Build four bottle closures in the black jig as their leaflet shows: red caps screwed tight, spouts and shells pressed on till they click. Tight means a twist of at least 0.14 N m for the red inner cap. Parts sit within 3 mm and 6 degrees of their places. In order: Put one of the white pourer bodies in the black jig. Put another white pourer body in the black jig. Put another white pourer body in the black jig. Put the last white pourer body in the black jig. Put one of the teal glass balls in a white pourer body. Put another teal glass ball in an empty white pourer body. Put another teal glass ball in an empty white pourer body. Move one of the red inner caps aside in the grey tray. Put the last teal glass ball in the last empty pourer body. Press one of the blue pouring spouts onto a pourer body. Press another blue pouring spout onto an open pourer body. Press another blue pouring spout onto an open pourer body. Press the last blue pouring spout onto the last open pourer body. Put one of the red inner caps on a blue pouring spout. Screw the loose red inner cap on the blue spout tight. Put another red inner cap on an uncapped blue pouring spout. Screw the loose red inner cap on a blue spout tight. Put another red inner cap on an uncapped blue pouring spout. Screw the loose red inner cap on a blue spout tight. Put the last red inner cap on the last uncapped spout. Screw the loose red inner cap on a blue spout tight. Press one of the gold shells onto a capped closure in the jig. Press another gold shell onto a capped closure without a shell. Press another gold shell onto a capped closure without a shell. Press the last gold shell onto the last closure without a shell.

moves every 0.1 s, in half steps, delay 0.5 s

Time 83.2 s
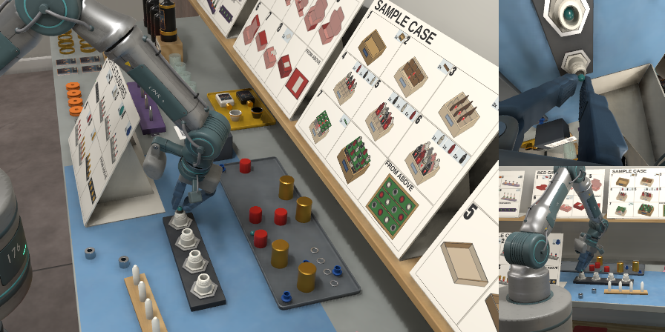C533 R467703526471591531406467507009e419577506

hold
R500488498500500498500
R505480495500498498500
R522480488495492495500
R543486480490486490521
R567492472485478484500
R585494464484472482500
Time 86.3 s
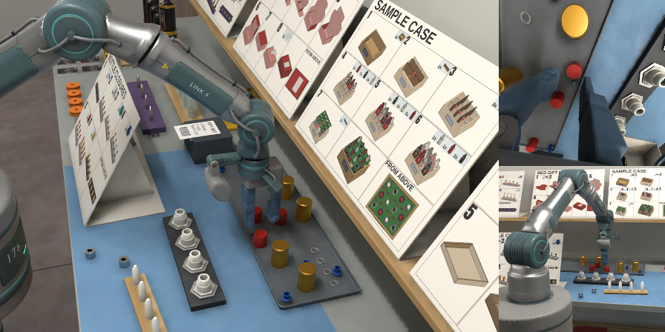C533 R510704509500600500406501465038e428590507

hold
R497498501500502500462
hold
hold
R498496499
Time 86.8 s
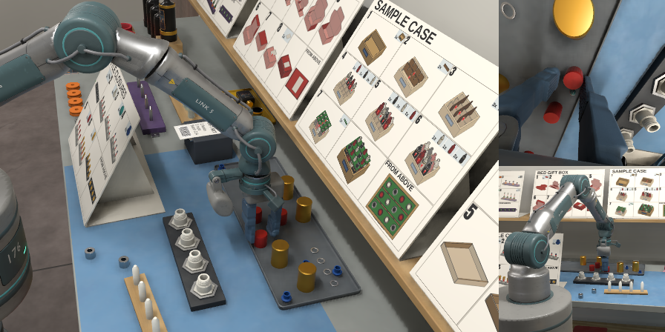C533 R510713508500600500406500465038e431595507

hold
hold
hold
R498484499
R497468501500498500500
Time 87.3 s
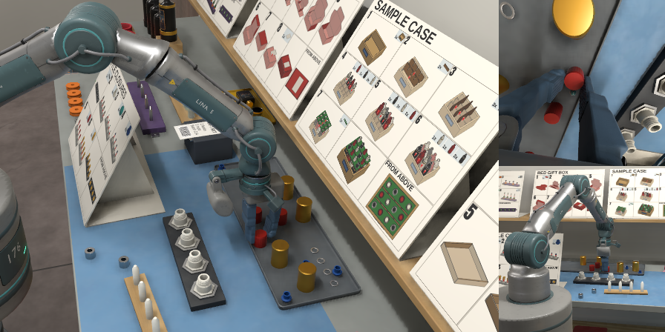C533 R510713509499600500406499466029e431595507

R495450509500494500500
R492444523500488500500
R487450546500476500500
R480466570502464501500
R474488587501456503500
R471502594500452500500
R471510594500452500500
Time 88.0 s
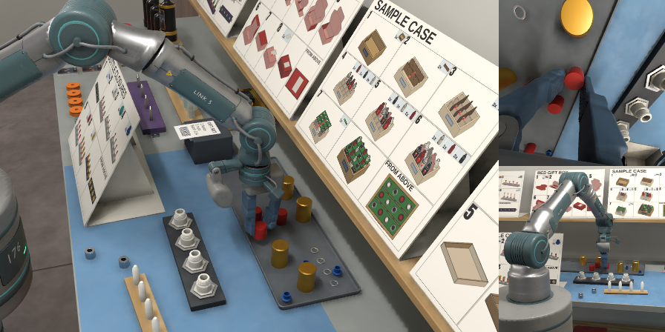C533 R510706510500600500407500463029e430592508

R474512588500454500500
R480518571501462501500
R484524553501472502500
R490532530503484500500
R493536512502492499500
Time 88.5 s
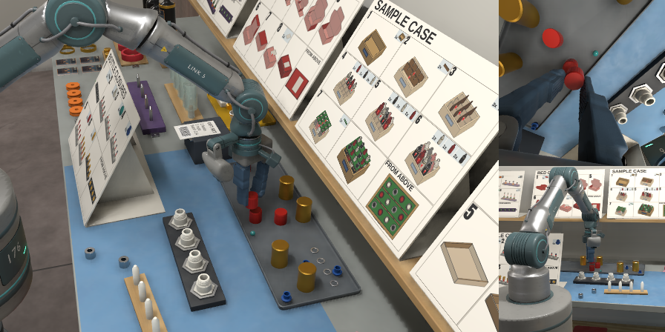C533 R505702530499600499426499433029e425587517

R496534500
R496524498
R499510498
hold
hold
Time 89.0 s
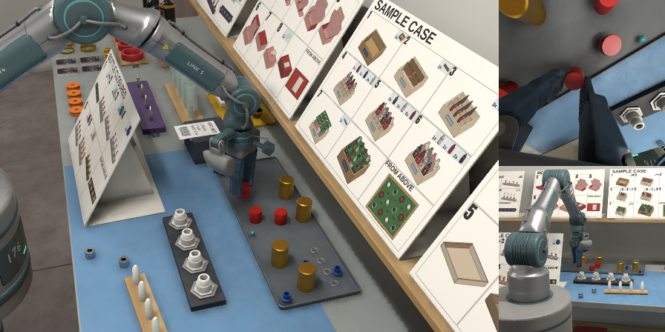C533 R501708545499600499446499416029e425589526

hold
hold
hold
R498496497
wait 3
R496498498500500500514
R496498498500500500509
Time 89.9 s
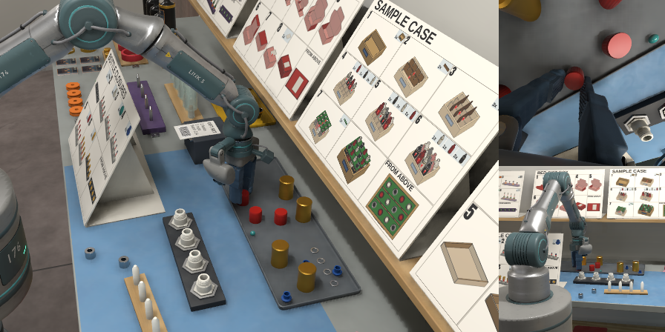C533 R501713545499600499447499415029e427592527

hold
R499496498
hold
hold
hold
hold
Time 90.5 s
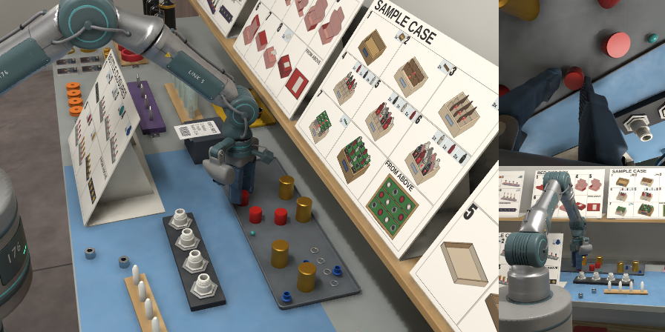C533 R501713545499600499447499415042e427592527

hold
R498484497
R496470493500504500500
R490460488500512504500
R484460479503520508475
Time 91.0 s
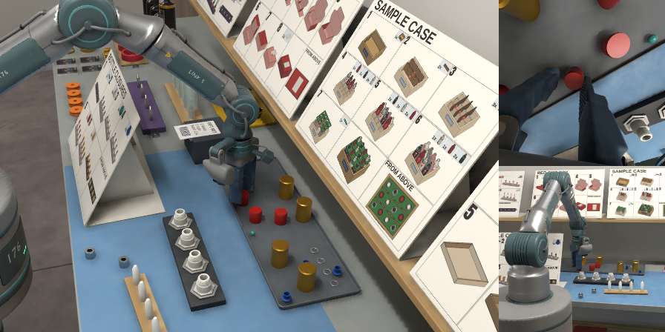C533 R501713545499600499447499415038e427592527

R480466470503532512500
R474478465503540518500
R471484459506546519500
R470488459509550520500
R472486458512552520500
R480488462514550519500
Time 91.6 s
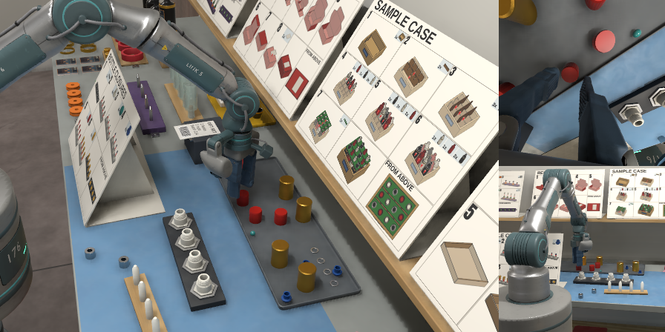C533 R499706543496600500440498420038e425588525

R488488464514550517500
R496488468515550515500
R505488470517550514500
R514488474518550512500
R524488479519548510500
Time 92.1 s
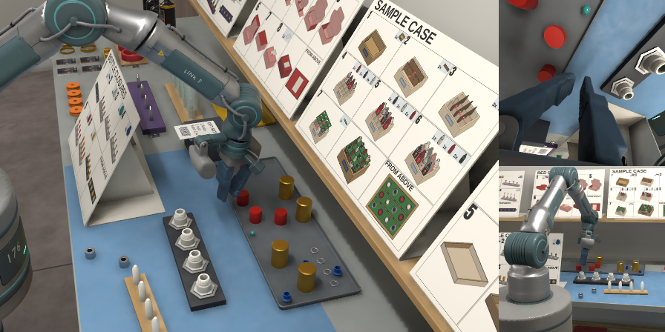C533 R492702533482598511414490451013e425586516

R532486480522548508500
R541488483522548504500
R548488483521548502500
R548488486519544501500
R543488490517540500500
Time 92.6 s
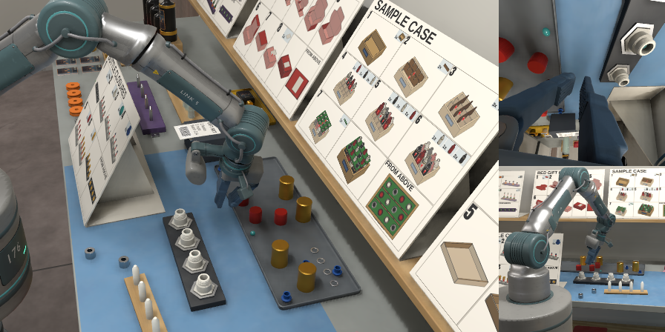C533 R493700524480592534402482492013e427587504

R535494489514534497500
R528500493512526497500
R518508495508518497500
R510512497505510496500
hold
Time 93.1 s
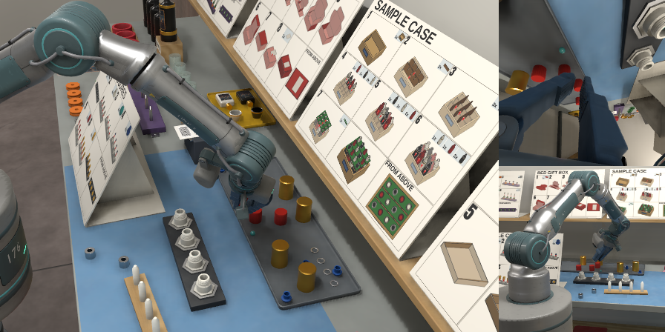C533 R504697520495582556408475529013e428591494

hold
R498498501
hold
hold
hold
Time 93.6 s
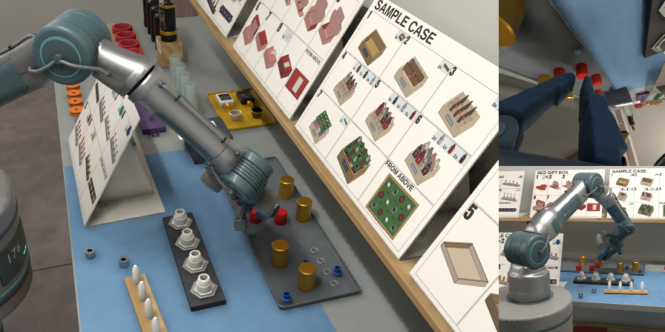C533 R511698518509577564415473545013e429593490

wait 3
R498496504
hold
hold
R497498500
hold
hold
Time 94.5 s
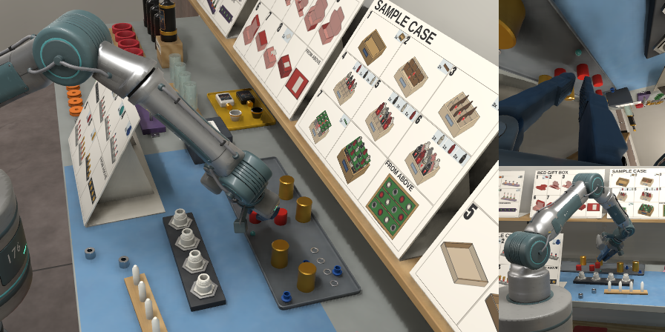C533 R511699518510576564415473545013e429593490

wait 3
R498510501
R497524500
R497540500
R496550501
R497548503501502502500
R497540505
R499526508
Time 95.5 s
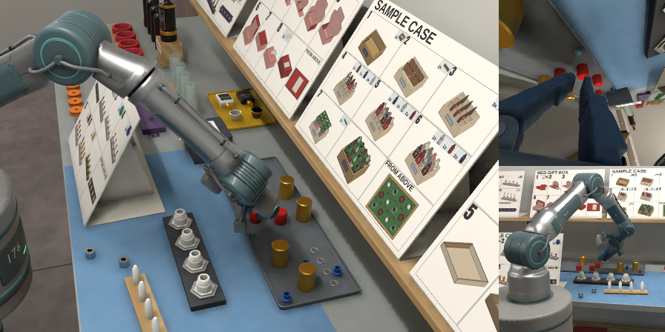C533 R511700518510577564415473545013e429594490

R498516510
R498506507
hold
hold
hold
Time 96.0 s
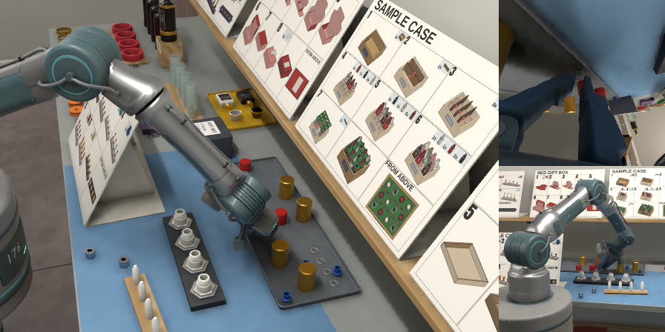C533 R511711518510576564415472546013e433601490

hold
hold
R497498503500500500497
hold
R498500501500500500495
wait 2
R498498501500500500497
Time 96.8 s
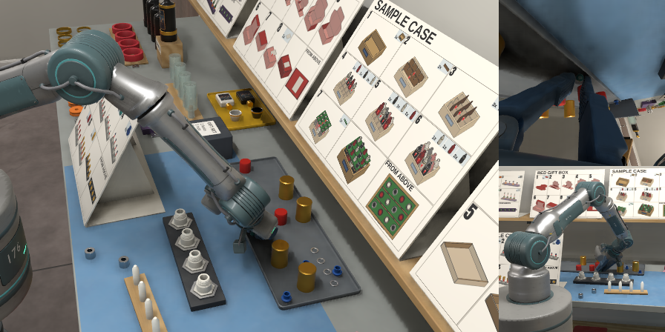C533 R511714519510576564415473546013e434602490

hold
hold
R498484501
R497468500
R493448492
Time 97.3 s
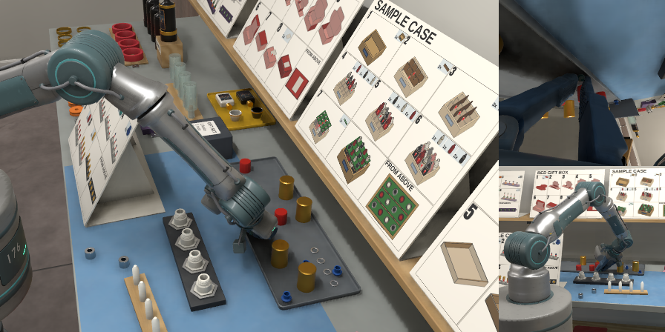C533 R511714520510576564415472546009e434602490

R487436479497498503500
R475436456492496507500
R463448435489494509500
R453466416486492512500
R448478408485492513500
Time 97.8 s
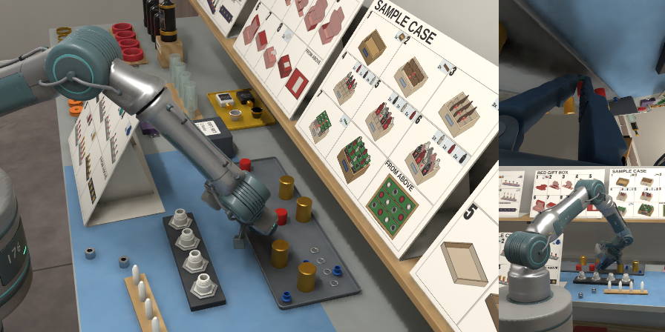C533 R511710519510576564415473546008e433600490

R447484404483492514500
R446486405481490512500
R448488409481490512500
R451490412484492512500
R456498423485494510500
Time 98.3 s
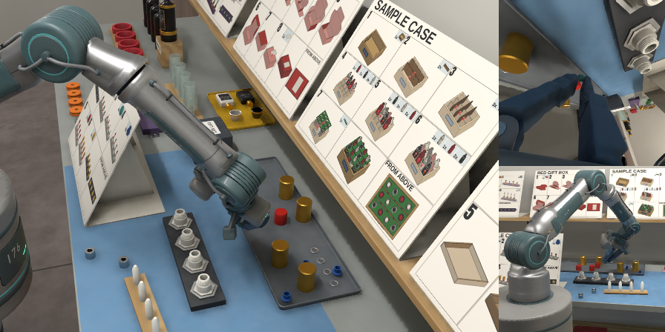C533 R503698504502582557415471545008e426590486

R464508437488494508500
R476518461492496506500
R486524478495498503500
R493522493497498502500
R496516498
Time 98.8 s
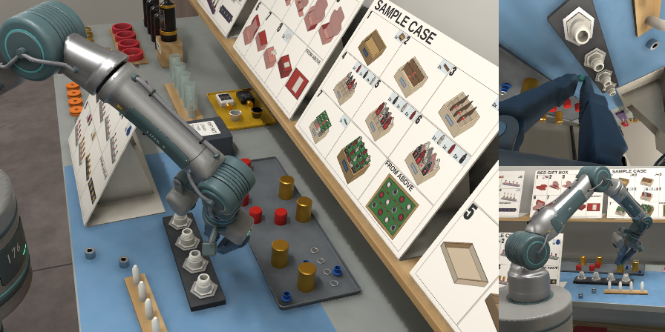C533 R490695480490589545416469543008e421586479

hold
R498500504
hold
hold
hold
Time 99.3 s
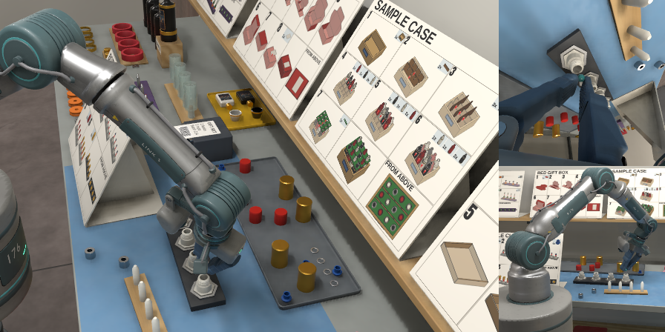C533 R486700472486590540416468543008e421588475

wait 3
R498502501
R497506499
R497508499
R498508501
hold
hold
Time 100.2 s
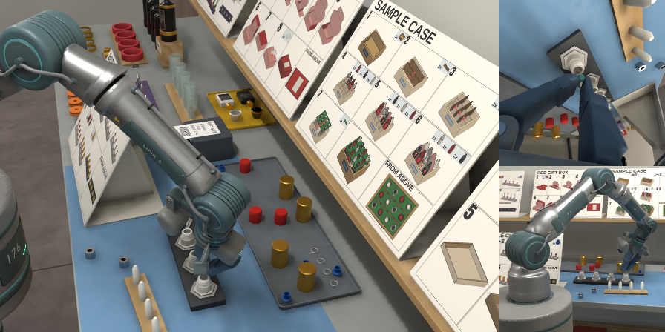C533 R486701472486591540416468543008e422588475

hold
R498496501500500500509
hold
R498498501
hold
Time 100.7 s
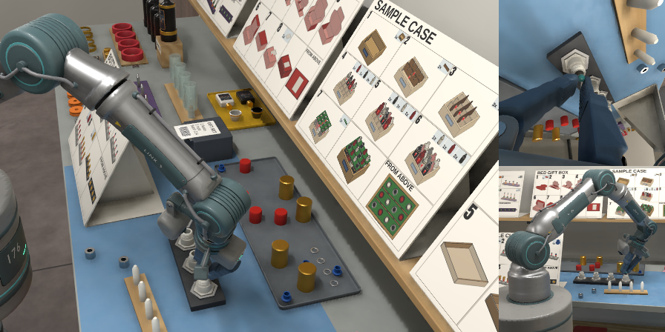C533 R486703472486591540416468543008e422590475

hold
hold
R500488504500502500500
R506478506502504499500
R528476510505510497500
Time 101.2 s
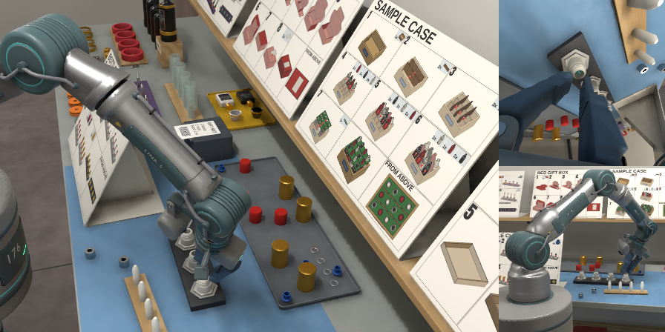C533 R486703472485590540416468543018e422590474

R552482514508516494505
R578488521513524494500
R596490526516528491500
R605492527517532489500
R609490527516534485500
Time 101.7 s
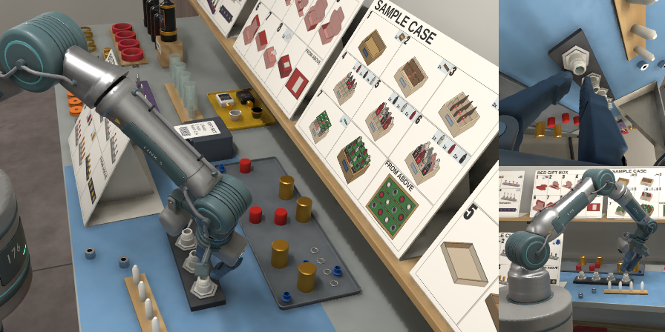C533 R487700472487590541416468544018e422589475

R611490529515534484500
R613490527516534484500
R612490527516536482500
R611490524513536480500
R604488524511532481500
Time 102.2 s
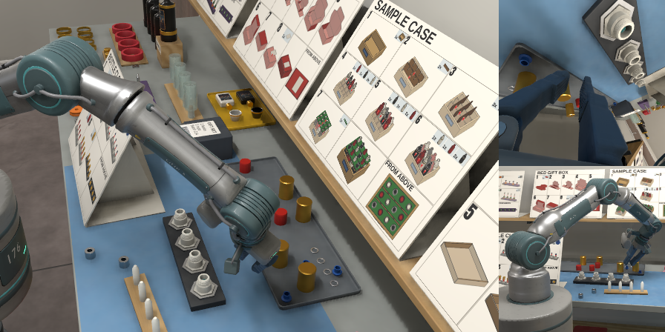C533 R510698478504585553426466559023e427599474

R598490522509530482500
R584496517507526483500
R565500514505520487500
R541506510503514490500
R523510506502510492500
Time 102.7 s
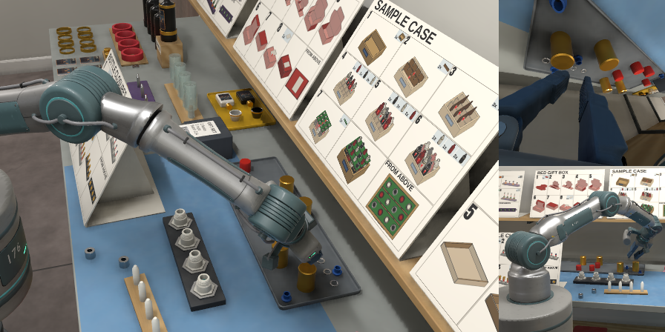C533 R539696484531575558442467574023e434612475

R508506502
hold
R498498502
hold
hold
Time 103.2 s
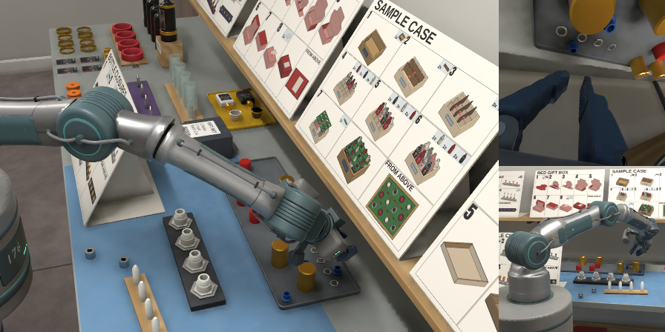C533 R557696487548568555452468582023e438623478

hold
hold
hold
hold
R495508503
R495520503
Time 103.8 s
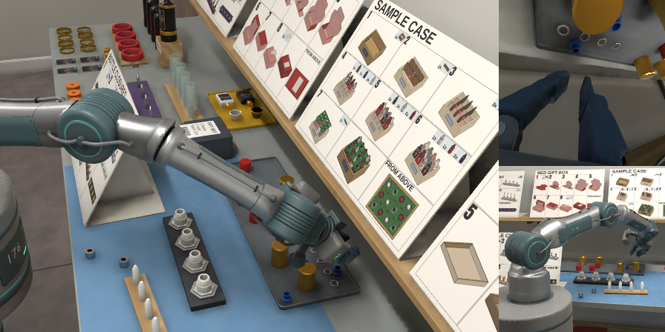C533 R558697487550567554453469582023e438624478

R495534503
R496540501
R496542501
R496538501
R498526502
R496518501
R496508501
hold
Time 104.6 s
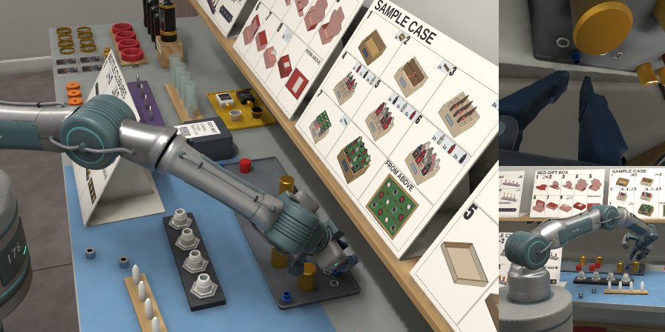C533 R558704488550567554453469582023e439628478

hold
R497496503500498500478
hold
R498498502500500500500
R496498501
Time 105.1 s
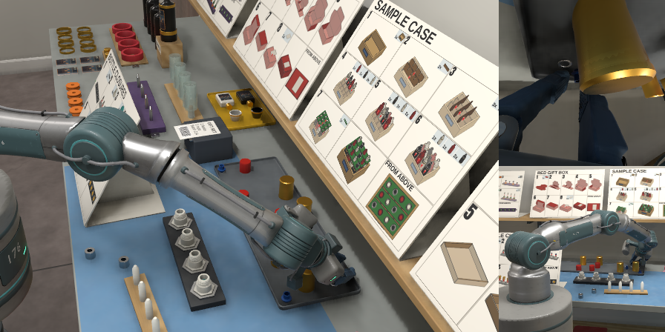C533 R557711487550567554453469582023e440633477

hold
hold
hold
hold
hold
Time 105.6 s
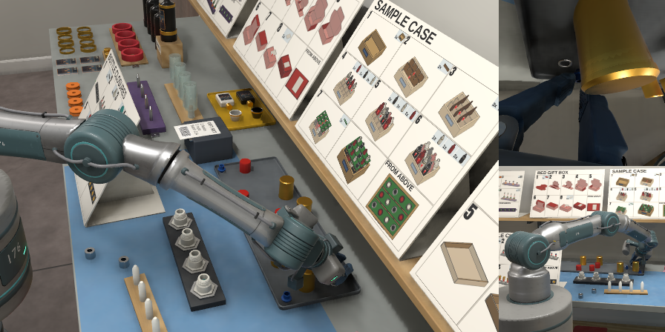C533 R558711487550567555452469582012e440634477

R495496503
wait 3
R495482503
R493464503
R482442498500496500500
R464432494500492500500
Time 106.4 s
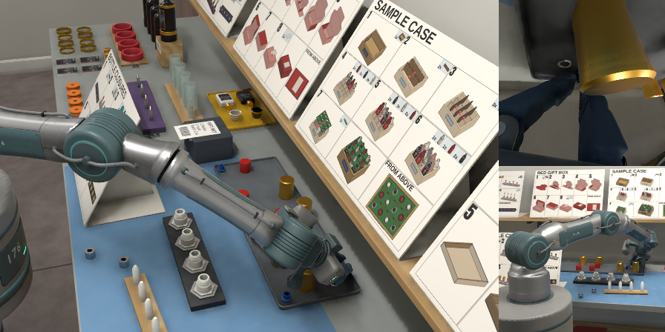C533 R557711487550567555452469582012e440633477

R435436489500484500500
R409450486500476500500
R391470480501470502500
R385482477501468503500
R382488478499468502500
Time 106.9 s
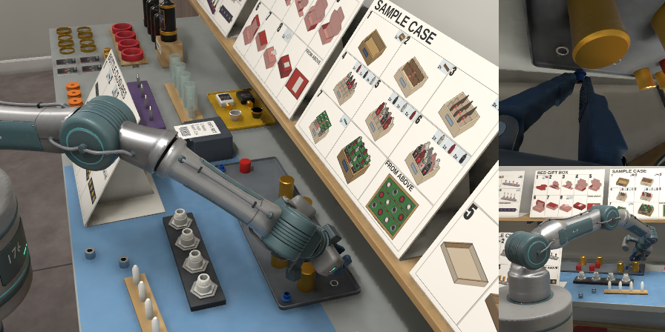C533 R555703487549567555451469581012e439627477

R383488478499468502500
R381488477501468503500
R381490477501468503500
R383490478501468503500
R389490478499468502500
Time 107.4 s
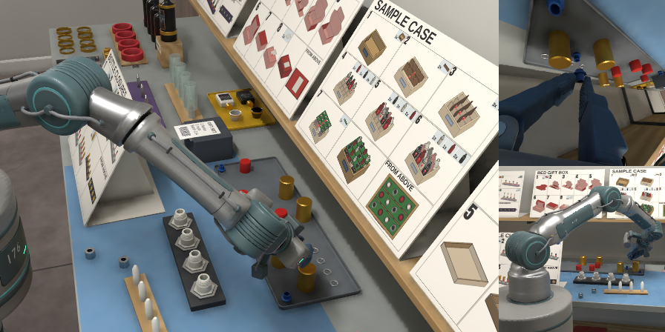C533 R531694482536567565435469569012e430607472

R400496480499472502500
R417506484501476501500
R442518490501484501500
R466526496500490503500
R484524500499494501500
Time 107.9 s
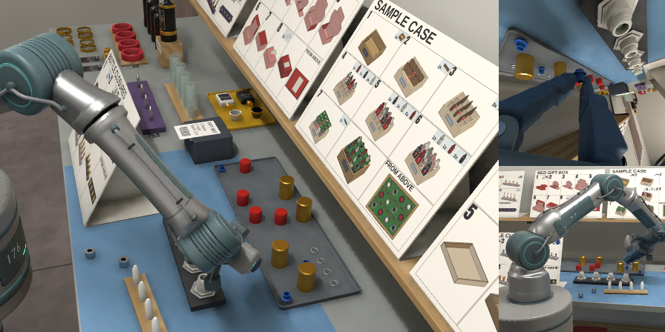C533 R501692475518567572419469549012e421594465

R494518500
R497508500
hold
hold
hold
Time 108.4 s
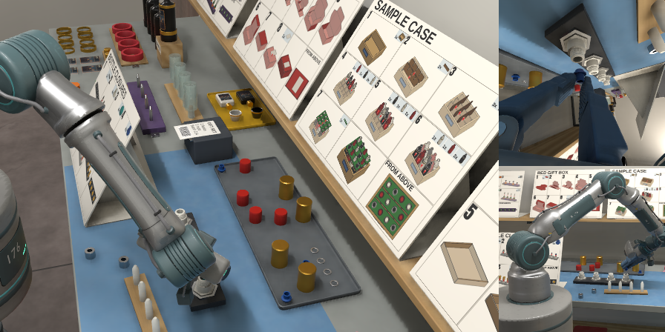C533 R485696472506567574412468536012e418592462

hold
hold
R501496502
hold
R500498503
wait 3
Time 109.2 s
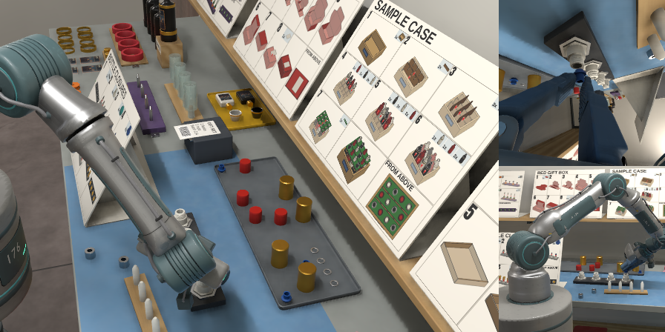C533 R485698472506567574412469536012e418593461

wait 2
R498498501499502498500
R498500501499504496500
R498502501498506494500
R498502501495506494500
R498504501496506495500
R497508503
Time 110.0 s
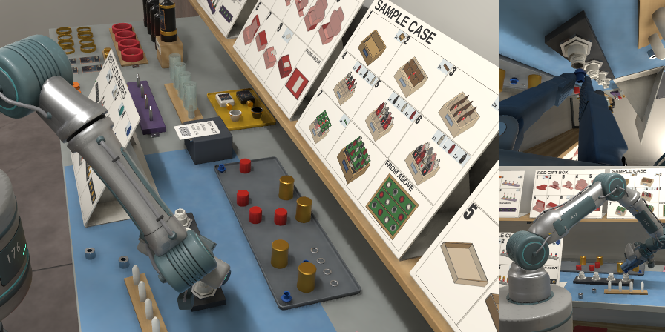C533 R486698472506567574412469536012e418594461

R498512501
R498514501
R497512503499500498500
R497510503
R498510501
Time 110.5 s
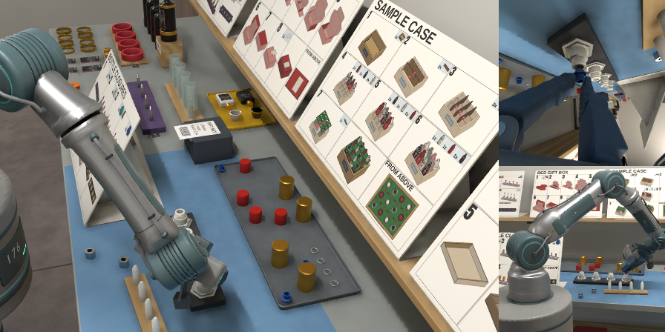C533 R486699472512569572413473541012e417591462

hold
hold
R497504503
R497500503500500500514
R497498503500500500510
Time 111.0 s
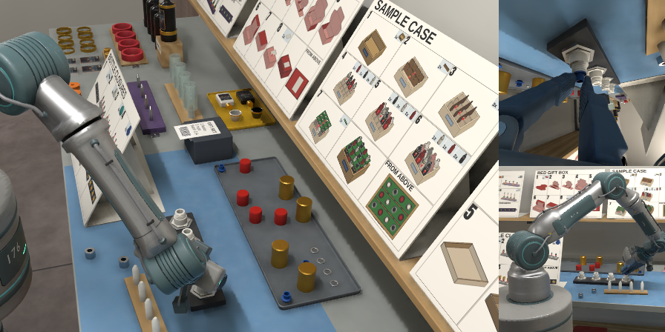C533 R486702472513569572413474541012e418592461

hold
hold
R498498501
hold
hold
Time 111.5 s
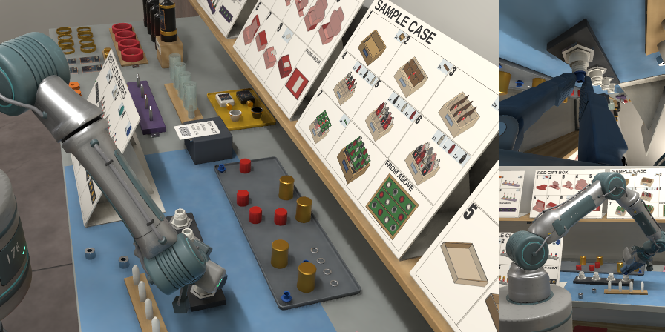C533 R486702472513569572413474541012e418593461

R498498501
hold
hold
R497484503
R498472504497498500500
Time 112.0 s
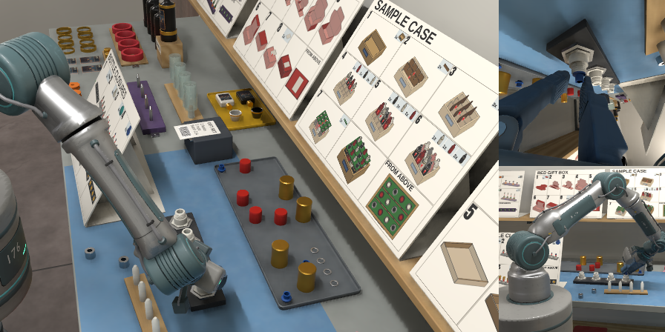C533 R486702472513569572413474541022e418592461

R504466502491492502500
R514472498485484504500
R526482494478474505500
R532494494474468504500
R538500493469464503500
R541502492468460499500
R544500490465458495500
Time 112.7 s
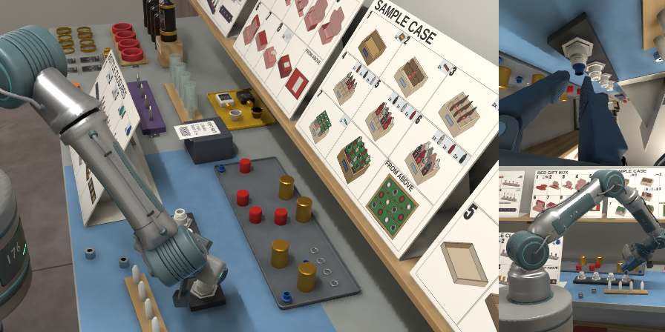C533 R486698472511570570412474540022e417590463

R542500488466458492500
R543500490466458487500
R543500490468456486500
R544500494469454486500
R546502498471452485500
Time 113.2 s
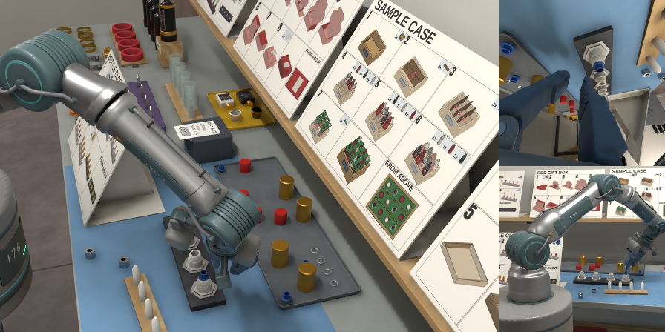C533 R495696470491585552404479519022e424595470

R544502502470452484500
R544502506471450485500
R541502511472448489500
R541504515472450490500
R536504517473454490500
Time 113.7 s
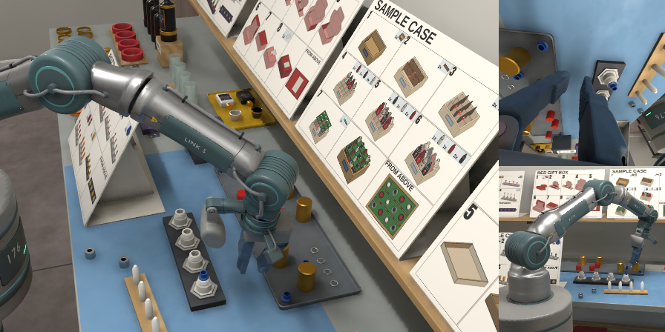C533 R507697467486597520402489484022e431601480

R530504520478460490500
R525502517481466492500
R521502516483472492500
R520502514485476493500
R517500514486476493500
